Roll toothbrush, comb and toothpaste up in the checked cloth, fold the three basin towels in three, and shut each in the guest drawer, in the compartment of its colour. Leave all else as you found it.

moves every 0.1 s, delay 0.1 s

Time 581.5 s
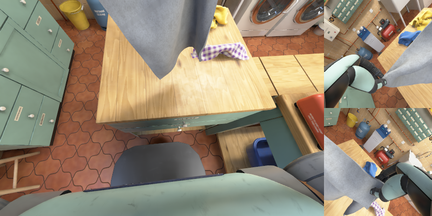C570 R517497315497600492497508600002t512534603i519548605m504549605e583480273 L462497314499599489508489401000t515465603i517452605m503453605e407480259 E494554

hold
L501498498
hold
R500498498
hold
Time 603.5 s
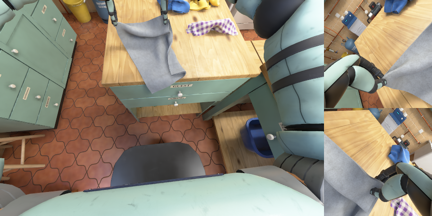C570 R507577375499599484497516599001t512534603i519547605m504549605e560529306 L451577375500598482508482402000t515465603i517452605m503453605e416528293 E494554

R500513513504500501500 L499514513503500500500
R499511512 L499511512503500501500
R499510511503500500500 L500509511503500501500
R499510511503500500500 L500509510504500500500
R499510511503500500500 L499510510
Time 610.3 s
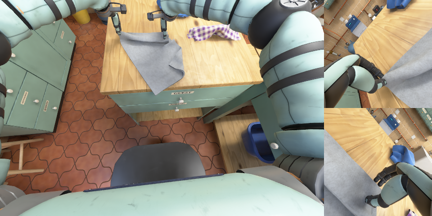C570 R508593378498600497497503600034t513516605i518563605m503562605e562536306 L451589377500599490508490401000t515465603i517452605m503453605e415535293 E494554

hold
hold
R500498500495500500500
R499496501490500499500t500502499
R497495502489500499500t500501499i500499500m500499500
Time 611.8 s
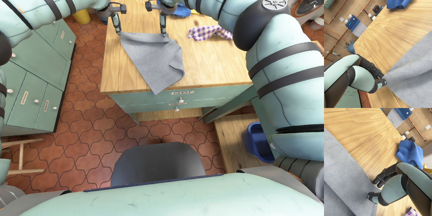C570 R507590377499598480497520598019t513525604i518556605m503558605e554537307 L451589377500599490508490401000t515465603i517452605m503453605e415536293 E494554

R500497498t500505499i500496499m500497499
Rt499500501i500497500m500497500
R501497497t500502499i500497499m500498499
R501497497t501508497i500494498m500496499
Rt500501501i500498501m500497501
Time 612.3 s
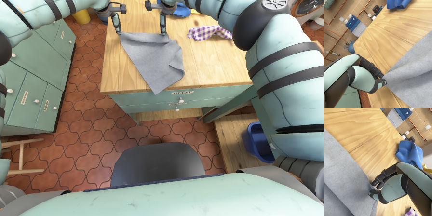C570 R507590377499598480497520598010t513529604i518550605m503553605e554537307 L451589377500599490508490401000t515465603i517452605m503453605e415536293 E494554

Rt500502500i500499500m500499500
R500498497t501509497i499495498m500497499
Rt502521491i499486494m501493497
R501497498
R502496497
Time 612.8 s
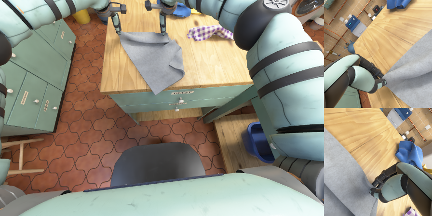C570 R506590376499598480497520598002t513534603i517548604m503549604e554537307 L451589377500599490508490401000t515465603i517452605m503453605e415536293 E494554

hold
R501497497t502519491i499486494m500495498
Ri499485494
R501498498
hold
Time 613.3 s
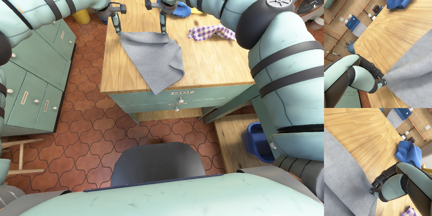C570 R507589376499598480497520598001t513534603i516548605m504547604e555536307 L451589377500599490508490401000t515465603i517452605m503453605e415536293 E494554

Rt503520491m500495498
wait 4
R500498499
hold
hold
hold
R501495500501500501500
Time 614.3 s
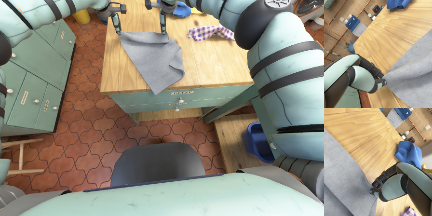C570 R507589376499598480497520598001t513534603i516548605m504547604e554536307 L451589377500599490508490401000t515465603i517452605m503453605e415536293 E494554

R501491501502500501500
R501489502502500500500
R501490503502500500500
R501490503503500500500
R501489502503500500500m500494498
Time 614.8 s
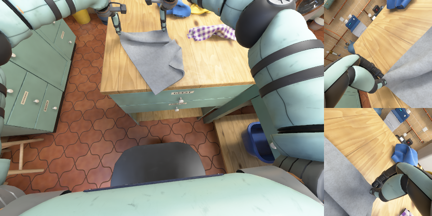C570 R507585378499598482497518598001t513534603i516548605m504547604e554535307 L451588377500599490508490401000t515465603i517452605m503453605e415536293 E494554

R501489502502500501500
R501490501502500501500i500484493
R501493499t503521490
hold
hold
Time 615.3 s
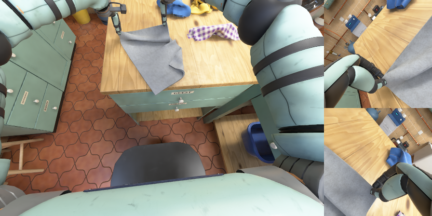C570 R507581380498599486497514599000t511534603i513548605m503546604e554533307 L451589377500599490508490401000t515465603i517452605m503453605e415536293 E494554

hold
hold
R501490492501500500500 L501487492
R502481486 L502476487
R502478482 L502473485
R502479481501501500500 L502474486499500500500
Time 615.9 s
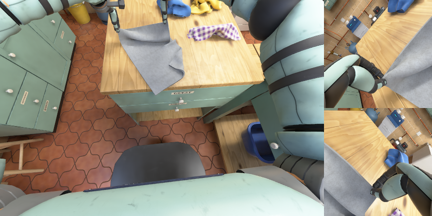C570 R507576377498599487497513599000t511534603i514548605m503546604e558530306 L451582373500600490508490401000t515465603i517452605m503453605e413532292 E494554

R502479482e511484497 L501475487
R502479483500500500500 L501475487
R502478483 L501475486
R502478484500500500500 L501473485499500500500
R502479485 L503473484
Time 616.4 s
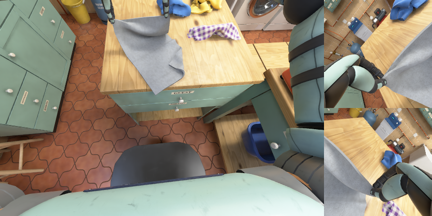C570 R508565367498599489497511599000t512534603i514548605m503546604e566521304 L452569366500599489508489401000t515465603i517452605m503453605e408525289 E494554

R502479485500500500500 L504473485
R501479485 L503474486
R501480484501500500500 L502475485499500500500
R502478480 L502476481
R503476476 L502477476501500500500
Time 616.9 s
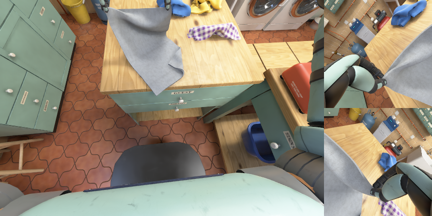C570 R508555359498600491497509600000t512534603i514548605m503546604e571513301 L453555358500599488508488401000t515465603i517452605m503453605e405517285 E494554

R503475474501500500500 L502477474
R503474475 L502476474501500500500e494483488
R503475476501500500500 L502476474
R504476477 L502476475500500500500
R504477476500500500500 L502476476501500501500
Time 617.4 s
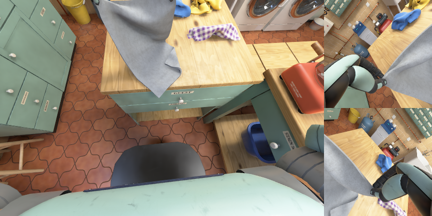C570 R509542347498600493497507600000t512534603i514548605m503546604e577505296 L453543345500600491508491401000t515465603i517452605m503453605e400508278 E494554

R503477475501500500500 L504475477
R503477475 L504475476500500500500
R504476475 L503475476501500500500
R504476475501500500500 L503476476
R503477475 L503477475501500500500
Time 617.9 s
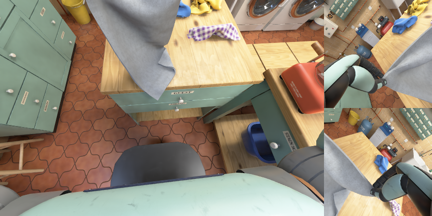C570 R511530333497600495497505600000t512534603i514548605m503546604e582496289 L455530332499600494508494401000t515465603i517452605m503453605e397500271 E494554

R503477475501500500500 L502477476
R503477475 L501477476501500500500
R502478476501500500500 L502479476501500500500
R501480477502500500500 L502480476502500501500
R502482477502500500500 L502481476502500501500
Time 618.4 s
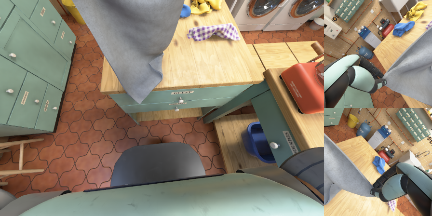C570 R512518320497600498497502600000t512534603i514548605m503546604e585488282 L455519319499600496508497400000t515465603i517452605m503453605e396494263 E494554

R503483477502500500500 L503483477502500500500
R503483476502500500500 L503483477
R503483476 L502483477501500500500
R502483476502500500500 L503483477502500500500
R501482476 L503482477502500501500
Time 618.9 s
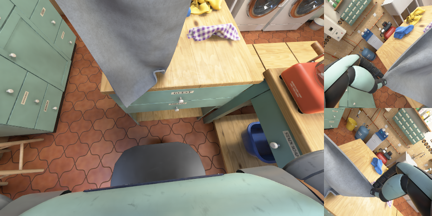C570 R513510308497600502497498600000t512534603i514548605m503546604e587482274 L456510307499600500508501400000t515465603i517452605m503453605e394488256 E494554

R501482476502500500500e500493491 L503482477502500501500
R501483476502500500500e500496495 L503483477502500500500
R502483477502500500500e500497496 L504483476502500500500e501495492
R503486480e500498497 L504485477e502497496
R502498488499500500500e501501501 L503498485499500500500
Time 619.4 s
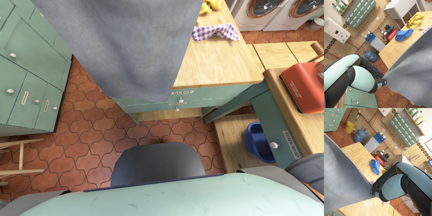C570 R513501295496600507497493600000t512534603i514548605m503546604e587478269 L458501294499600505508505400000t515465603i517452605m503453605e395484250 E494554

R501511496497500500500 L502511495497500500500
R501517499495500499500 L501517500495500500500
R501518499495500499500 L500518500495500500500
R500517499496500500500 L500517499495500499500
R500516498496500500500 L500517499496500499500
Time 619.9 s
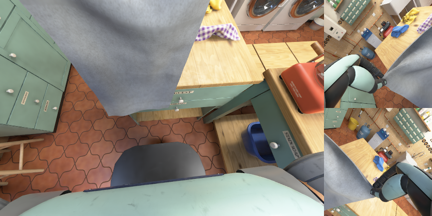C570 R514508293497600500497500600000t512534603i514548605m503546604e588480270 L458508292499600498508498400000t515465603i517452605m503453605e394485250 E494554

R500516498495500499500 L500516499496500500500
R500515498496500499500 L500515499496500500500
R500509499497500500500 L500509500497500499500
R500502499
hold
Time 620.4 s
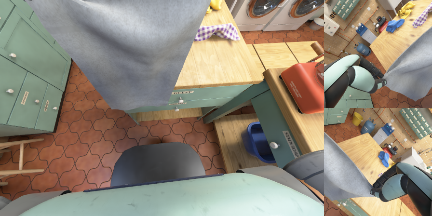C570 R513515293498600493497507600000t512534603i514548605m503546604e589482273 L458516292500600491509491401000t515465603i517452605m503453605e392488252 E494554

hold
hold
hold
R500499500
hold
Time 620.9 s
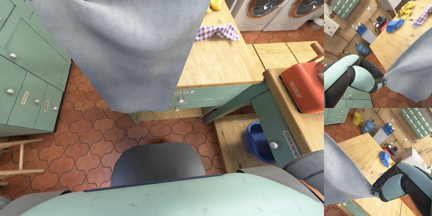C570 R513516293498600493497507600000t512534603i514548605m503546604e589482273 L458516292500600491508491401000t515465603i517452605m503453605e392488252 E494554

R500498500
hold
hold
hold
hold
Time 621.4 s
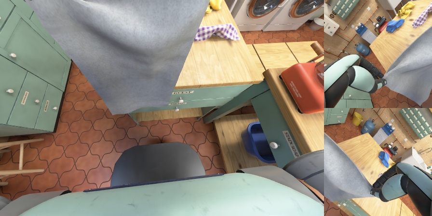C570 R513515293497600493497507600000t512534603i514548605m503546604e589482273 L458516292500600491508491401000t515465603i517452605m503453605e392488252 E494554

hold
hold
hold
hold
hold
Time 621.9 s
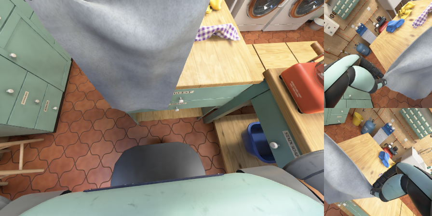C570 R513515293497600493497507600000t512534603i514548605m503546604e589482273 L458516292500600491508491401000t515465603i517452605m503453605e392488252 E494554

hold
hold
hold
hold
hold
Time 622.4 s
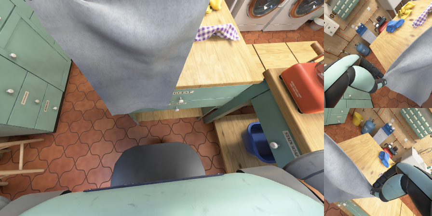C570 R513515293497600493497507600000t512534603i514548605m503546604e589483273 L458516292500600491508491401000t515465603i517452605m503453605e392488252 E494554

hold
hold
hold
hold
hold
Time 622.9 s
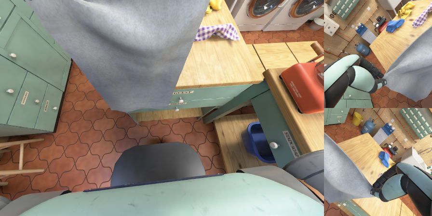C570 R513515293497600493497507600000t512534603i514548605m503546604e589482273 L458516292500600491508491401000t515465603i517452605m503453605e392488252 E494554

hold
hold
hold
hold
hold
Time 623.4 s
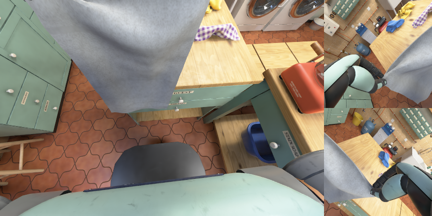C570 R513515293497600493497507600000t512534603i514548605m503546604e589482273 L458516292500600491508491401000t515465603i517452605m503453605e392488252 E494554

hold
hold
hold
R500502506 L499501506
R500504514 L497505513499500500500
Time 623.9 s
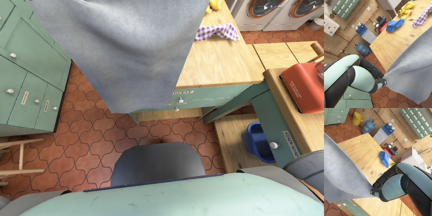C570 R513516294497600493497507600000t512534603i514548605m503546604e589483273 L458516293500600491508491401000t515465603i517452605m503453605e392488252 E494554

R500507518499500500500 L497506516
R501508518 L497506516499500500500
R501507517499500500500 L497506514
R501506517 L498505514500500500500
R500506516499500500500 L498505515499500500500
